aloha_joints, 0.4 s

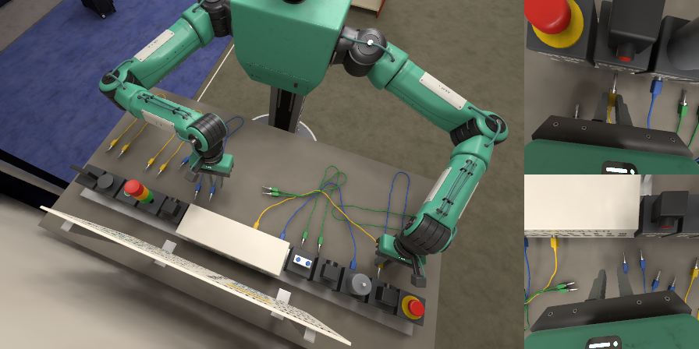R joints 81 24 -74 105 71 -98 66, 581 -36 137, 25 5 -97, 19 -98 -1, 21. L joints 62 74 -63 96 77 -76 21, 604 520 58, 28 0 -96, 0 -100 0, 14. Torso joints 566. Base. Camera 784 187 819, -38 -13 -91, -37 93 2
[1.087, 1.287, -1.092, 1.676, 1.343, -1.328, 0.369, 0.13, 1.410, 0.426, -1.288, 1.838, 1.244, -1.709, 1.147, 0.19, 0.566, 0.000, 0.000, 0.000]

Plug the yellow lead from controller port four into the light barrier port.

[1.120, 1.263, -1.121, 1.644, 1.341, -1.329, 0.361, 0.00, 1.409, 0.427, -1.288, 1.839, 1.243, -1.709, 1.147, 0.19, 0.567, 0.000, 0.000, 0.000]
